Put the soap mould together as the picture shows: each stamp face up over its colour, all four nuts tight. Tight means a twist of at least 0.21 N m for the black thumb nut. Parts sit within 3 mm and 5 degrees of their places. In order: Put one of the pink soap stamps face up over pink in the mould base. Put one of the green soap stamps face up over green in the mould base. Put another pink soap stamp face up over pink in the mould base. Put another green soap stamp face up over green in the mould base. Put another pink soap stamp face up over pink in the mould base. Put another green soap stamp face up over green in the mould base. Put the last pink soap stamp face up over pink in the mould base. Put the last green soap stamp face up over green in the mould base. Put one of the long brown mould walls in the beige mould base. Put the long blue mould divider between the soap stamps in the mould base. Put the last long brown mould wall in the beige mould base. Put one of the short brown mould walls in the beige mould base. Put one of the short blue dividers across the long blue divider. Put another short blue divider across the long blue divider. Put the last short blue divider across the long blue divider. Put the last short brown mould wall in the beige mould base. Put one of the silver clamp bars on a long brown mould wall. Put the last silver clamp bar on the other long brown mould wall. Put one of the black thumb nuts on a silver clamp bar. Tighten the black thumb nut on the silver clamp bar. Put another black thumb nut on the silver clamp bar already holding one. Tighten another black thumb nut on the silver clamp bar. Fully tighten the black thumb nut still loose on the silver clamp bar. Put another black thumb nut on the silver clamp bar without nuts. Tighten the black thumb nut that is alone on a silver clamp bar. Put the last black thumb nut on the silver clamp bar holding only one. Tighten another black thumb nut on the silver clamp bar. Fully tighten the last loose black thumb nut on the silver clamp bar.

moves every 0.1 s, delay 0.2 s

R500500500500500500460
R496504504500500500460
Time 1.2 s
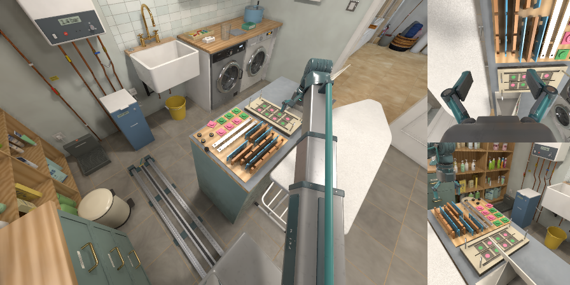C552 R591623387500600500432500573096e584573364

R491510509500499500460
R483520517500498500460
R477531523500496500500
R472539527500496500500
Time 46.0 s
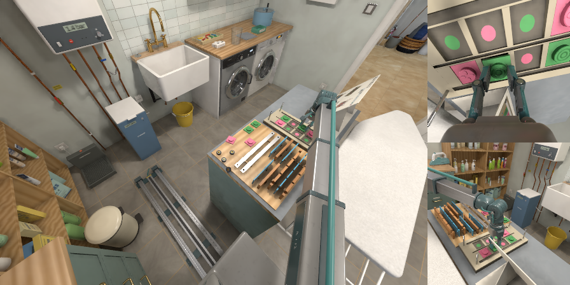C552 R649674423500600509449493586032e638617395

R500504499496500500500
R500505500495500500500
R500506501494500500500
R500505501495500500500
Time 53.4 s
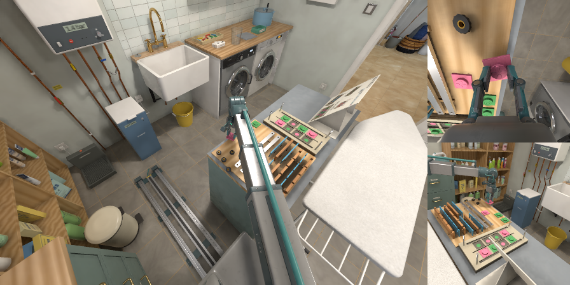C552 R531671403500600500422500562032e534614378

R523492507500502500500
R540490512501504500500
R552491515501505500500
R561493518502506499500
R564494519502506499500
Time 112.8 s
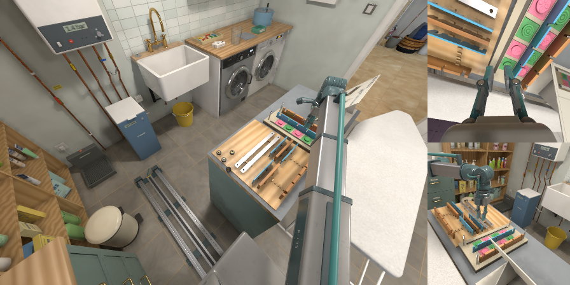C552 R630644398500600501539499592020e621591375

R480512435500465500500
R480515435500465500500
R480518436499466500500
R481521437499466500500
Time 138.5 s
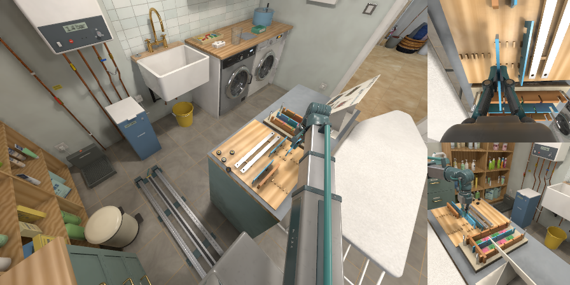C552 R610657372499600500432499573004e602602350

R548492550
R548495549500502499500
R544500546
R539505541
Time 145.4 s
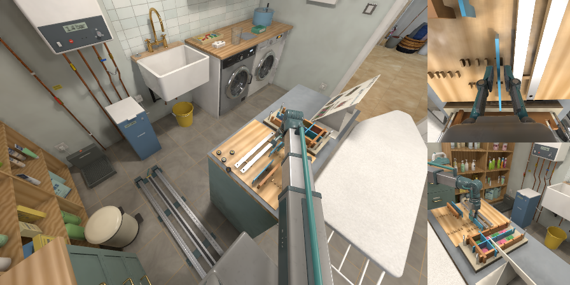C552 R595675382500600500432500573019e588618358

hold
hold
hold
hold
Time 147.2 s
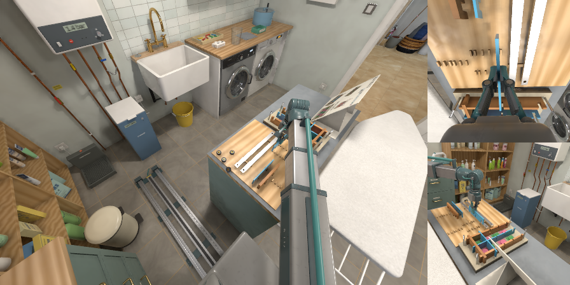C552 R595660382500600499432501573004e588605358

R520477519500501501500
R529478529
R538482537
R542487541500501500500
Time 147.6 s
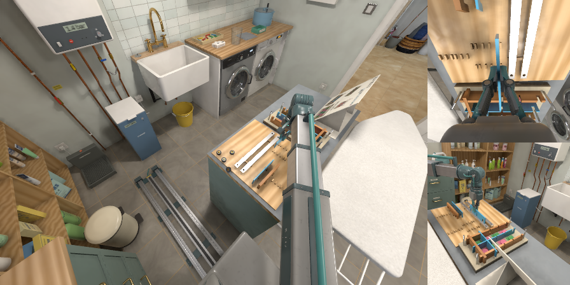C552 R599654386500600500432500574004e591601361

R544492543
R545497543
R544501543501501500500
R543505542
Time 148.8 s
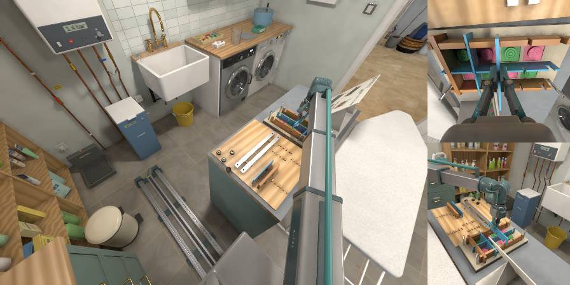C552 R633657419500600499434500575004e624601396

R500502500
R500505500
R500508500
R499511500
R499513500
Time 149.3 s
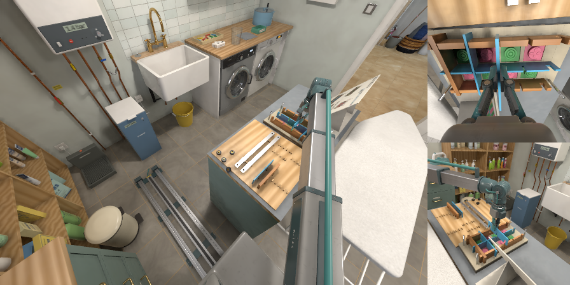C552 R633657419500600500434500575004e624602396

R499515500
R500513500501500500500
R500511500
R500508500
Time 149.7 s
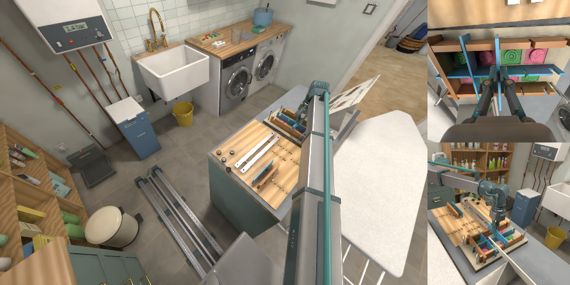C552 R633662419500600500434500575004e623606396

R500508500
R500511500
R500513500
R500513500
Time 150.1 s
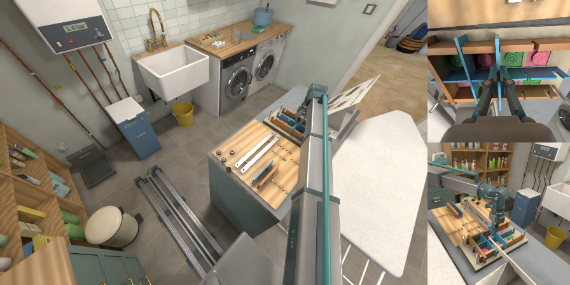C552 R633665419500600500434500575004e623609396

R500511500
R500507500
hold
hold
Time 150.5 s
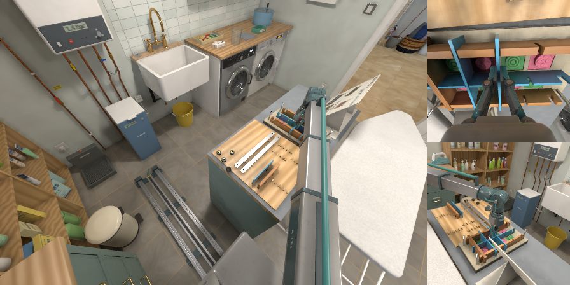C552 R633669419500600500434500575004e623613396

R500502500500500500514
hold
hold
hold
hold
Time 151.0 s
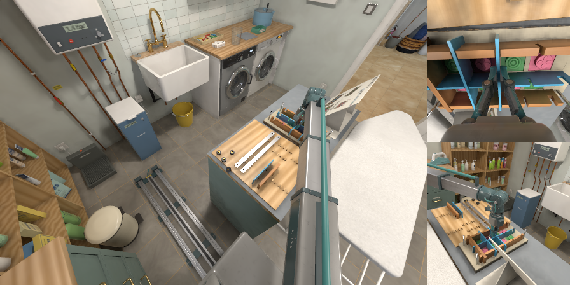C552 R633670419500600500434499575004e624613396

hold
R500493500
R500482500
R494472493
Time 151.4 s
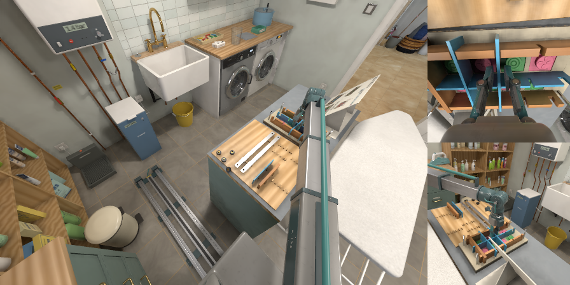C552 R633670419500600500434499575020e624614396

R483468480
R470472466
R461479455
R457488450
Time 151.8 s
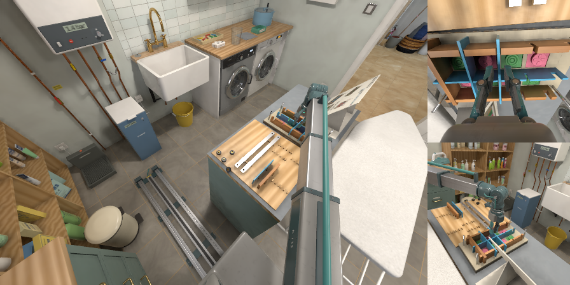C552 R631663417500600500434499575020e622607394

R456493449499499500500
R455496449
R454498449
R455500448
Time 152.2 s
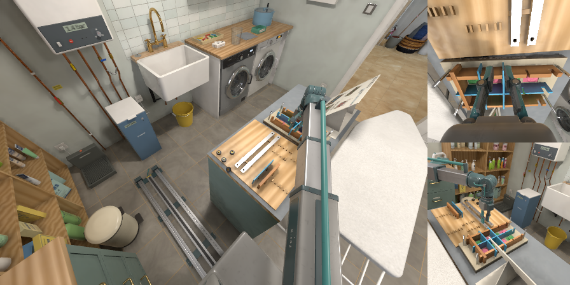C552 R617657401500600501434500575020e609602377

R455501448
R455502448500499501500
R455503449
R455504449
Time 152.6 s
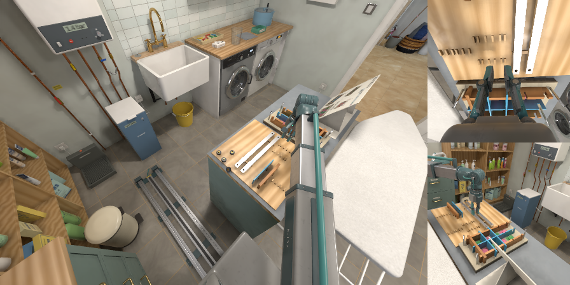C552 R601656383500600500434500575020e594602360

R455505449500499500500
R455507449
R456509449
R458511451
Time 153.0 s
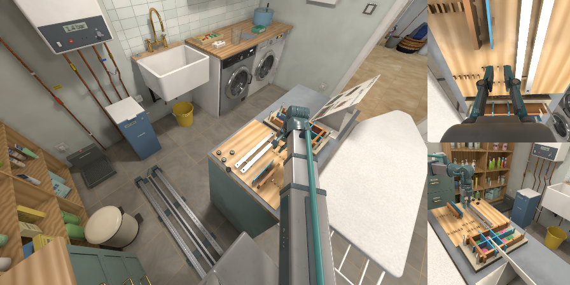C552 R586658366500600500433500574020e580603341

R461513455
R468515463
R476516473
R486514483
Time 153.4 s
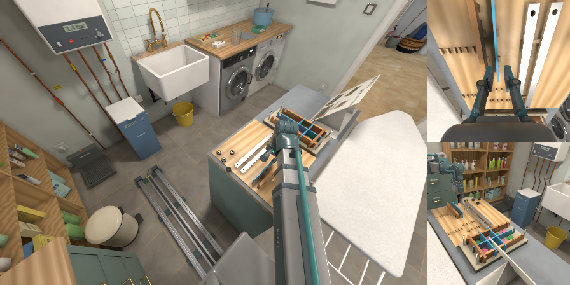C552 R571661349500600500433500574020e567607324

R493508492
hold
hold
hold
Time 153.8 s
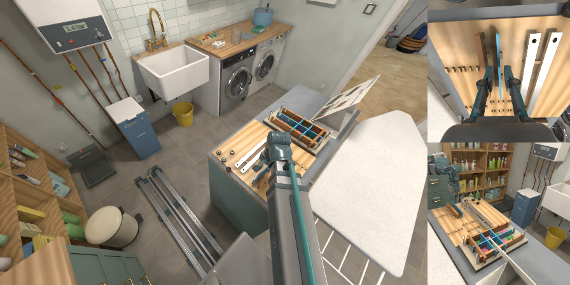C552 R564666341500600500432500574020e561611316

R500507501500499500500
R500514501
R500519501
R500519501
R500516500
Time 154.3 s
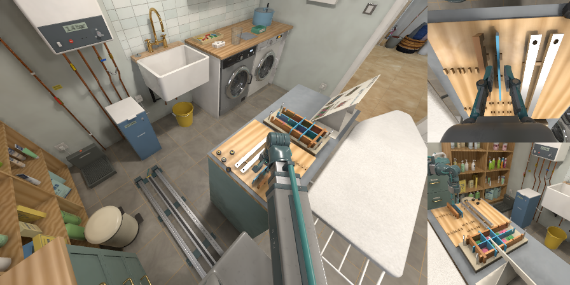C552 R564667341500600500432500573020e561612317

R500512500
R500507500
hold
hold
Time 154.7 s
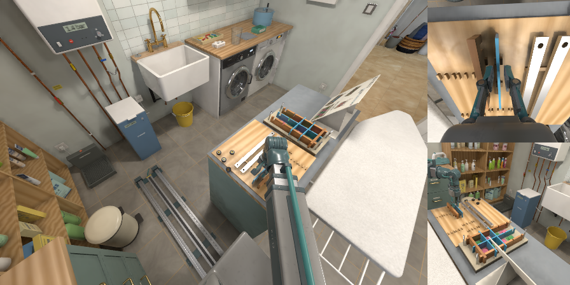C552 R564674342500600500432500573020e561617317

hold
R500500500499500500480
hold
hold
hold
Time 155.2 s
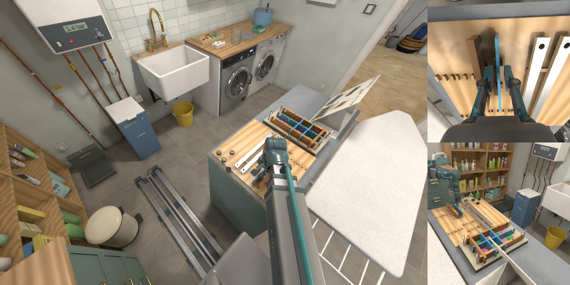C552 R564675342500600500432500573020e561618317

hold
hold
hold
R500498500
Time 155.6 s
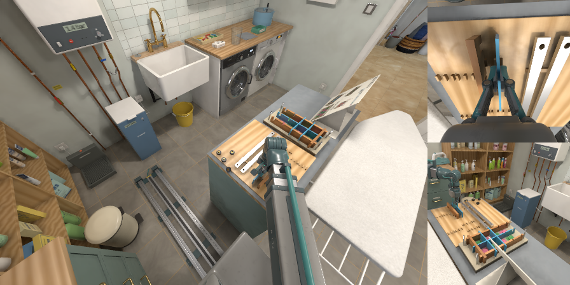C552 R564675342500600499432500573004e561618317

R500496500
R500492500
R500489500
R500482500
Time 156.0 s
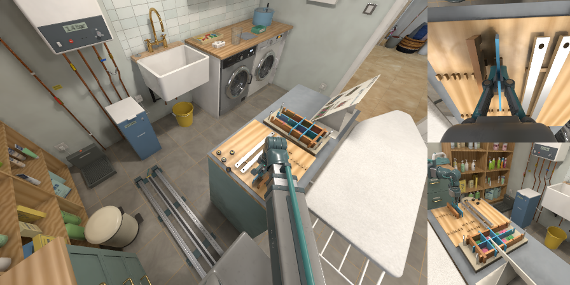C552 R564674342500600499432500573004e561617317

R500476500
R500469500
R500467500
R500475500
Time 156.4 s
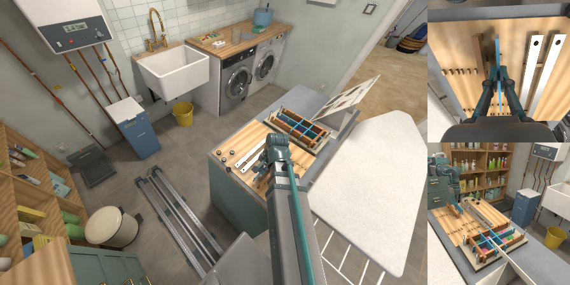C552 R564667342500600500432500573004e561613317

hold
hold
hold
R506496508
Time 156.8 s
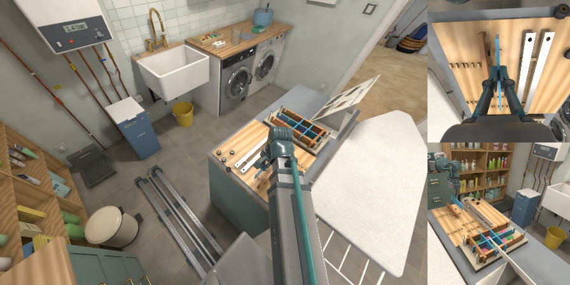C552 R564660342500600499432500573004e561606317

R512491518
R521489533
R528489544
R533491551500501500500
R535492554
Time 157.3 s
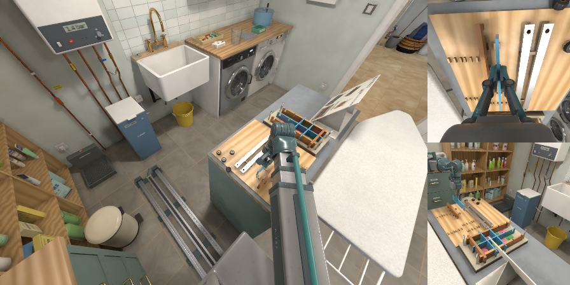C552 R568657347500600499432500573004e564604322

R535493555
R535494555
R535494555501501499500
R536495555
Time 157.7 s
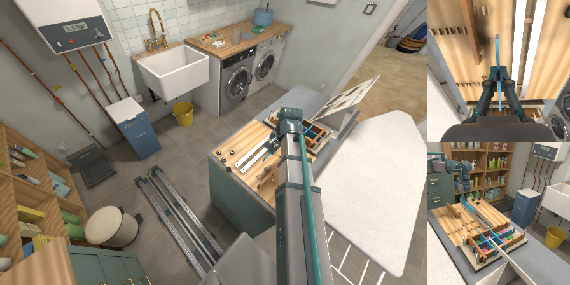C552 R579655364499600499433500574004e575601341

R536496555
R536497555
R536497555
R536498555500501500500
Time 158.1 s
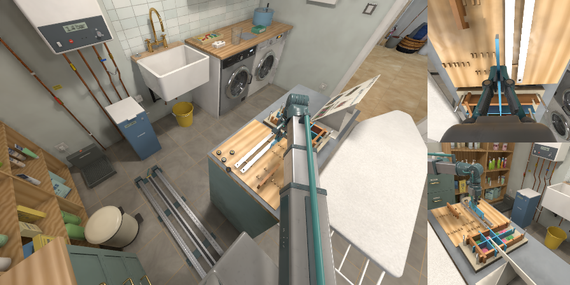C552 R592653384500600500433500574004e586599360

R535498555
R535500555
R535501555
R535502554
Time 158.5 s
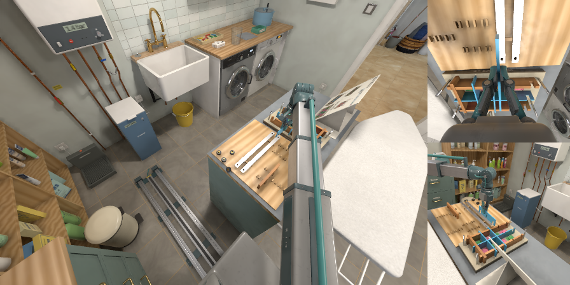C552 R602652400500600499434500575004e597598379

R533505550501501500500
R529507544
R522510534
R515512524
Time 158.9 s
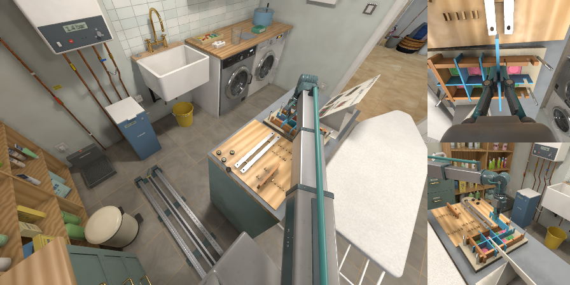C552 R616653421499600499434500575004e609598398

R508509513
hold
hold
R500500500
